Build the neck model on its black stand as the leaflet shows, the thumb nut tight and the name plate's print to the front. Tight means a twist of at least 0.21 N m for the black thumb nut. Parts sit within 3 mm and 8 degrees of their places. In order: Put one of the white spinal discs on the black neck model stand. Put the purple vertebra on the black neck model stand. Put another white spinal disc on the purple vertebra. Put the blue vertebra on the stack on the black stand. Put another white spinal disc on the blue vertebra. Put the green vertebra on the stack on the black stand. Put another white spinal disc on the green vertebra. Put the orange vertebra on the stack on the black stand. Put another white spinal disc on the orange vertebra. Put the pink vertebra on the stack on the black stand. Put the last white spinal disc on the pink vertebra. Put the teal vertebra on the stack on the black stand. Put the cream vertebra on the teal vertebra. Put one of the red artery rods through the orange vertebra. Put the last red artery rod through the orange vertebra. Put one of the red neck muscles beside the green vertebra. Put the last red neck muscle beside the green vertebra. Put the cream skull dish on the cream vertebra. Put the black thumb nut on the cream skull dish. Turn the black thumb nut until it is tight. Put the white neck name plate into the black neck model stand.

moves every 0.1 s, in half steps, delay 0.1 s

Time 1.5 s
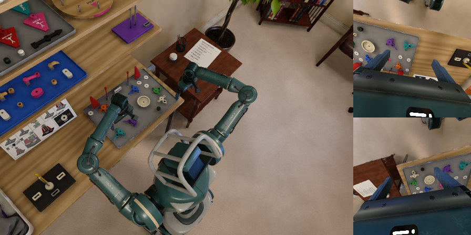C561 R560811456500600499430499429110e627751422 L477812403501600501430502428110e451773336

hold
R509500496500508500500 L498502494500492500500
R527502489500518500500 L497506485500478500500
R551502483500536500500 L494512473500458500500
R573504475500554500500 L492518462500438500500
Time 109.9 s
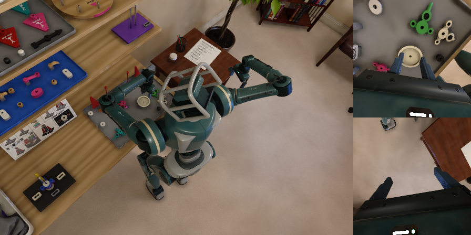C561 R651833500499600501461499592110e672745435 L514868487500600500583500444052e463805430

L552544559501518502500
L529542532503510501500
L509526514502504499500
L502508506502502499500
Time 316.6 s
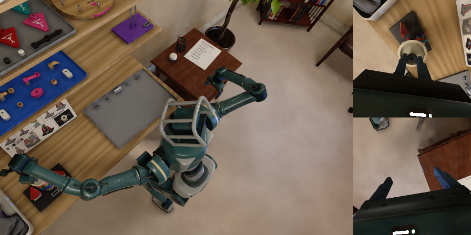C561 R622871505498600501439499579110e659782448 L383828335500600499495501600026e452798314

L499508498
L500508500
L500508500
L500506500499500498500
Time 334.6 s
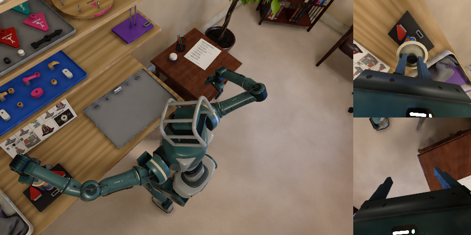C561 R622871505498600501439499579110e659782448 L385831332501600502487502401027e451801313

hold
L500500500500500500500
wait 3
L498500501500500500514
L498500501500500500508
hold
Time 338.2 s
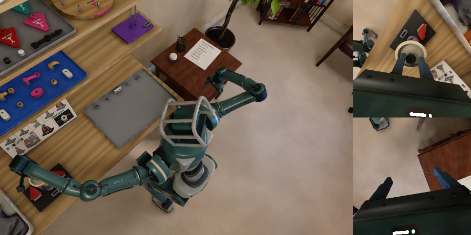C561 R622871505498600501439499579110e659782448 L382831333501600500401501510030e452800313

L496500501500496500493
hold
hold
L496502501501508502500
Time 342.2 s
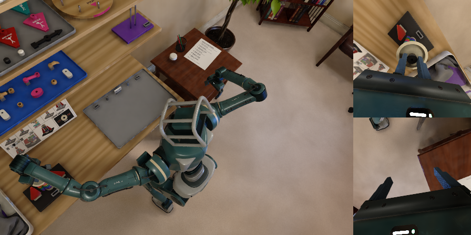C561 R622871505498600501439499579110e659782448 L385831332501600502489502401027e451801312

hold
L498500501500500500514
L498500501500500500508
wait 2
L498500501499480502500
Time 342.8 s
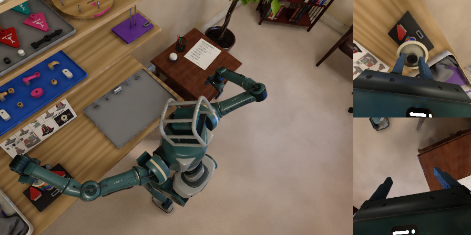C561 R622871505498600501439499579110e659782448 L385831332501600502489502401035e451801313

L496500499499438504500
L496500499501406502500
L498500499500394500500
L498500501500392500500
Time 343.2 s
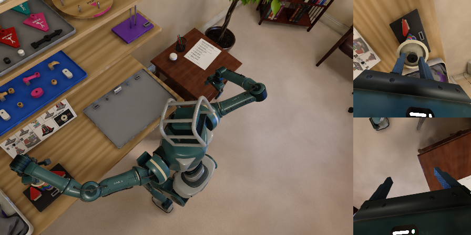C561 R622871505498600501439499579110e659782448 L385831332499600501537502407035e451802313

L500500500500390500500
L500500500500392500500
L500500500500392500500e504496499
L500500500500392500500
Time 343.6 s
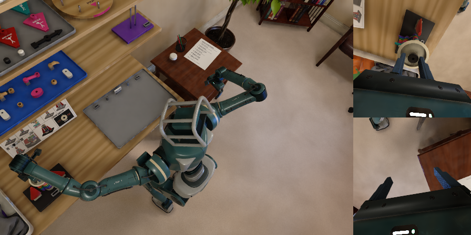C561 R622871505498600501439499579110e659782448 L385831334499600500592501462035e451802313

L500500500500392500500
L500502500500392500500
L500500500500392500500
L499500498500392500500
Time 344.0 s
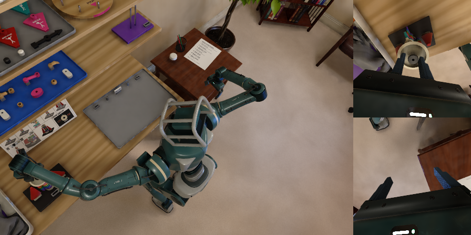C561 R622871505499600501439499579110e659782448 L384831335499600499595501530035e451801313

L500500500500392500500
L500500500500392500500e502494499
L500500500500392500500
L500498500500392500500
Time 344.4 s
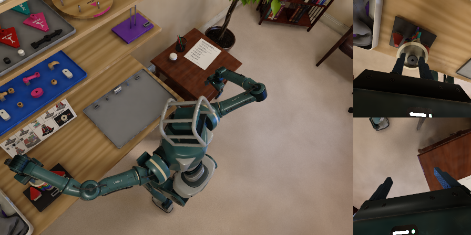C561 R622871505498600501439499579110e659782448 L383831335500600499536501593035e451801313

L500502500500392500500
L500502500500392500500
L500500500500392500500
L500498500500392500500
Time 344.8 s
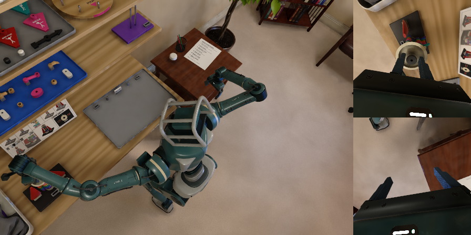C561 R622871505498600501439499579110e659782448 L382831334501600499459501591035e451802313

L500500500500392500500e503494497
L500500500500392500500
L501498502500392500500
L500500500500416500493
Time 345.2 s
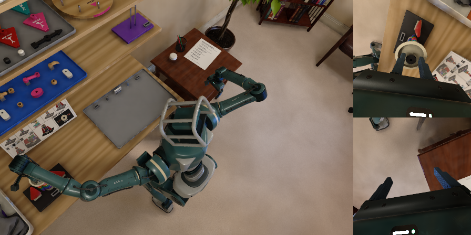C561 R622871505498600501439499579110e659782448 L381831333501600500406501534035e451801313

L500500500500458500500
L500500500500488500500
L496500501500500500493
hold
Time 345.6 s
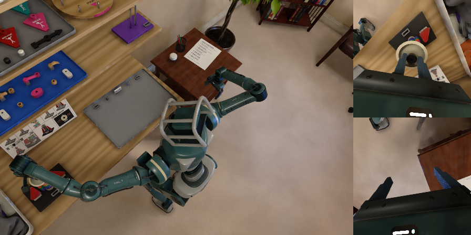C561 R622871505498600501439499579110e659782448 L382831332502600501400502505027e451801312

hold
L496500501501524502500
L496500501501566502493
L496500501501598502504
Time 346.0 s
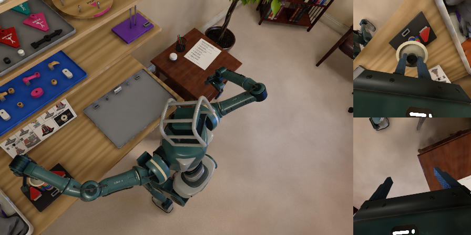C561 R622871505498600501439499579110e659782448 L382831333502600500402502518027e451801312

L494500502501610502500
L496500501500610500500
L496500501500612500500
L496500501501612502500
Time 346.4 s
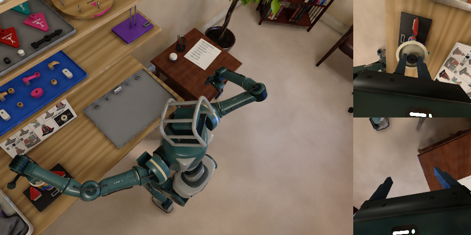C561 R622871505498600501439499579110e659782448 L382831334502600499442502582027e451802313

L496500501501610502500e502494499
L496500501501610502500
L496500501500610500500
L496500499502610499500
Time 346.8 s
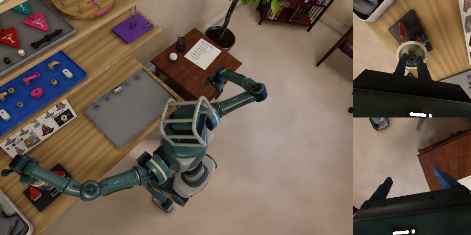C561 R622871505498600501439499579110e659782448 L383831335501600498518502598027e451801313

L496500499502612501500
L496500499501612502500
L496500499501610502500
L496500499501610502500
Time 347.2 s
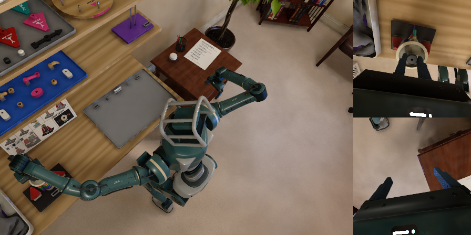C561 R622872505498600501439499579110e659782448 L385831335500600498583501555027e451802313

L495500497501612502500
L495500497501612502500e503494497
L495500497501610502500
L493500498501610502500
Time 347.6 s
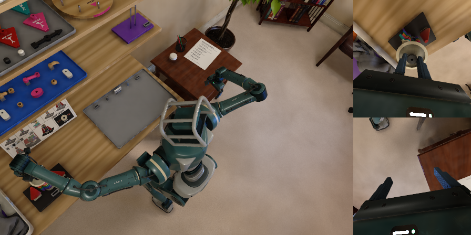C561 R622872505498600501439499579110e659782448 L386831334499600500598501479027e451801313

L493500498501610502500
L493500498501610502500
L493500498501610502500
L493500498501610502500
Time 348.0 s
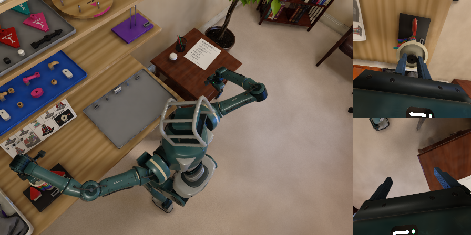C561 R622872505498600501439499579110e659782448 L386831333500600501553501415027e451802313

L493502498501610504500
L493502498501588504500
L493500498499546504500
hold
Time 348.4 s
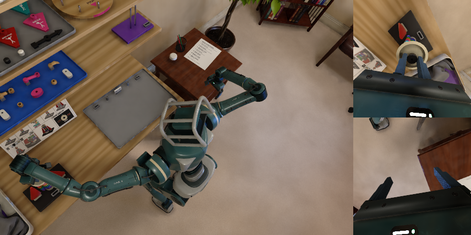C561 R622872505498600501439499579110e659782448 L385831332501600502489502401027e451802312

hold
L500502500500500500500
hold
hold
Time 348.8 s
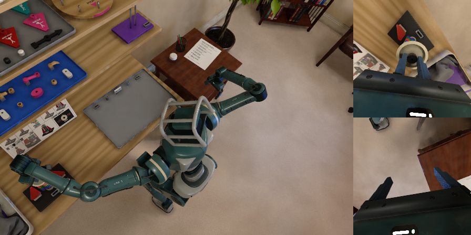C561 R622871505498600501439499579110e659782448 L385831332500600501488502401027e451802312

hold
L498500501500500500515
L498500501500500500508
hold
hold
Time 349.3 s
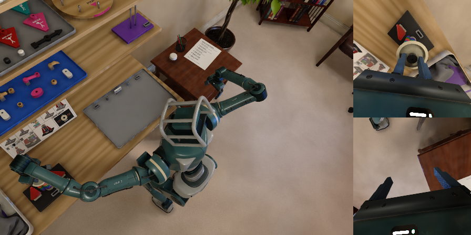C561 R621871505499600501439499579110e659782448 L385831332500600501488501401035e451802312

L500500500500498500500
L498500501501466502500
L496500499501424502500
L496500499500400500500
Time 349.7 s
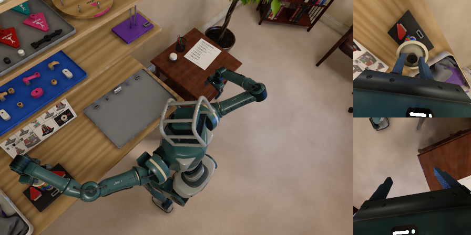C561 R622871505498600501439499579110e659782448 L385831332499600502505502400035e451803312

L498500501500392500500
L500500500498392501500
L501500498500392500500
L500500500500392500500
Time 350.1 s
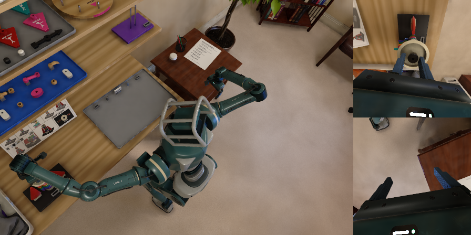C561 R622871505498600501439499579110e659782448 L385831333499600500567501426035e451803313

L500500500500392500500e501494502
L500500500500392500500
L500498500500392500500
L500500500500392500500
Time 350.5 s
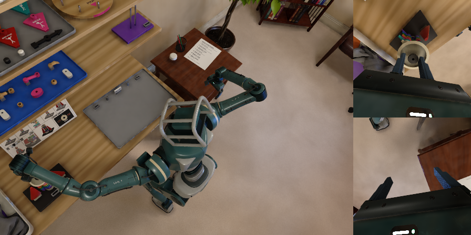C561 R622872505498600501439499579110e659782448 L385831334499600499600501507035e451802313

L500500500500392500500
L500500500500392500500
L500500500500392500500
L500500500500392500500
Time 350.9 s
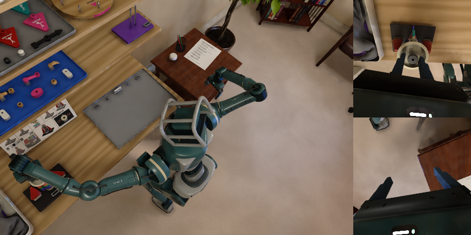C561 R622871505498600501439499579110e659782448 L384831335500600499565501576035e450803314

L500502500500392500500e503496497
L500502500500394500500
L500500500500392500500
L500500500500392500500
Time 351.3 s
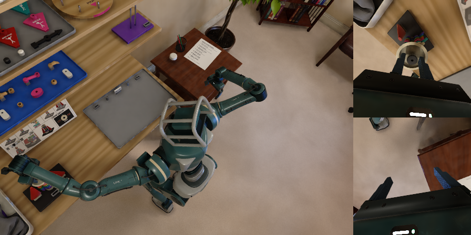C561 R622871505498600501439499579110e659782448 L382831335501600499491501600035e451802313

L500500500500392500500
L500500500500392500500
L500500500500392500500
L500500500500392500500
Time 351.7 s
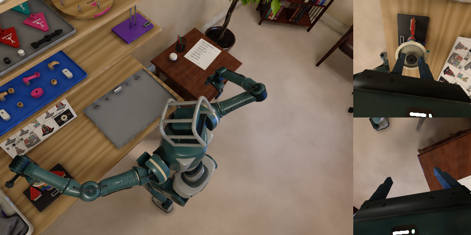C561 R622871505498600501439499579110e659782448 L382831334501600500422501563035e451803313

L500500500499396498465e501494502
L500500500499428498500
L499498502500470500500
hold
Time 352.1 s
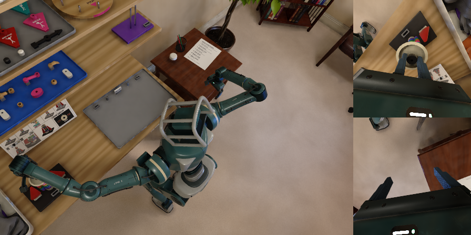C561 R622871505498600501439499579110e659782448 L382831332502600501400502506027e451802313

L497498503501504502500
L497500503501538502500
L497500503501580502500
L497500503501606502500
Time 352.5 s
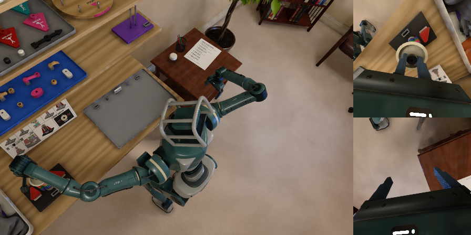C561 R622871505498600501439499579110e659782448 L382831332502600500401502515026e451802313

L497500503501614502500
L497498503500614500500
L499498502500614500500
L499498502500614500500
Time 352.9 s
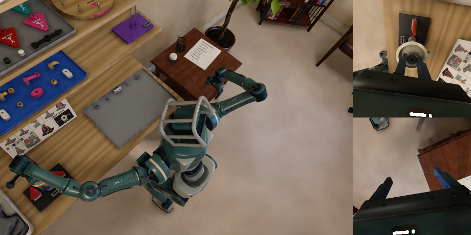C561 R622871505498600501439499579110e659782448 L382832334502600499449502586026e451803313

L499498502500614500500e502494501
L500498500500612500500
L500498500500612500500
L499498498500610500500
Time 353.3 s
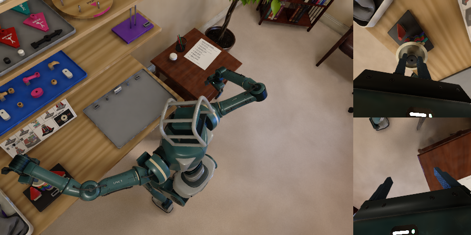C561 R622871505498600501439499579110e659781448 L383832335501600498520502598026e451802313

L499498498500610500500
L499500496500610500500
L499500496500612500500
L497498497500612500500
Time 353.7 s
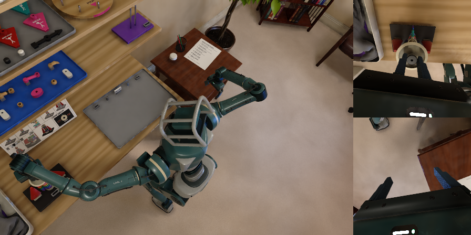C561 R622872505498600501439499579110e659781448 L385832335499600498590502544026e451803313

L497498495500610500500e501494502
L497500497500610500500
L495500497500612500500
L494500500500612500500
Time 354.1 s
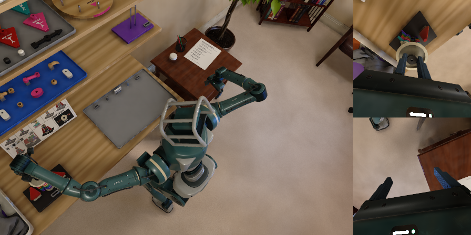C561 R622872505498600501439499579110e659782448 L386831334499600499593501464026e451803313

L494500500501608502500
L494500500501574502500
L494500500501534502500
hold
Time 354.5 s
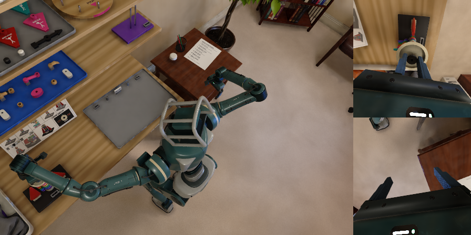C561 R622871505498600501439499579110e659782448 L386831332500600500557500418027e451803313

hold
L500502500500500500500
hold
L498500501
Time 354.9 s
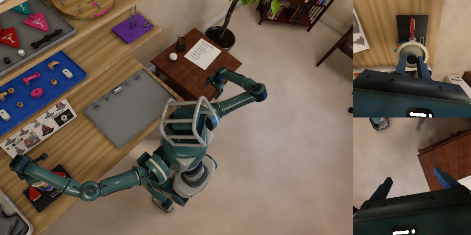C561 R622871505498600501439499579110e659782448 L386831332500600500554500416027e451803312

hold
L500500500500500500500
hold
hold
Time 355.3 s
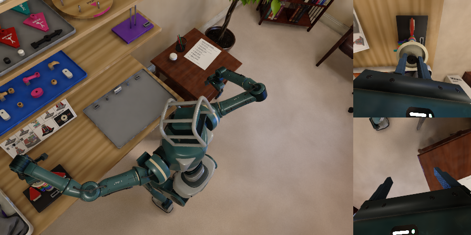C561 R622871505498600501439499579110e659782448 L386831332500600501554501416027e451803312

hold
hold
L499500502500500500514
L499500502500500500511
hold
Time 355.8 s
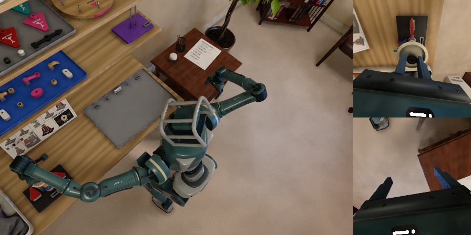C561 R622871505498600501439499579110e659782448 L386832332500600501554501416036e451803312

hold
L498488501499500502500
L497466503
L517450516
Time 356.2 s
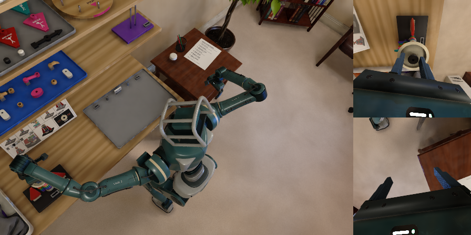C561 R621871505499600501439499579110e659782448 L385830332499600500553501415038e451802314

L553454542e517486477
L583470565501494498505e526488458
L595492584506480492500e520494466
L591510600512466484500e510504483
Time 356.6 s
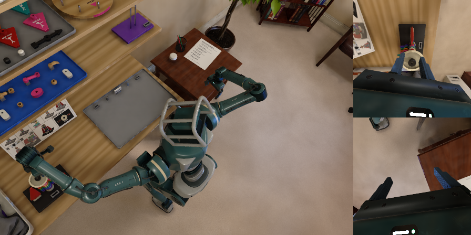C561 R622871505498600501439499579110e659782448 L398821343499600501556501417043e454799308

L579526611521450478500e499510496
L571534618527438476503e498516494
L563536620533430477500
L557536621536428480503
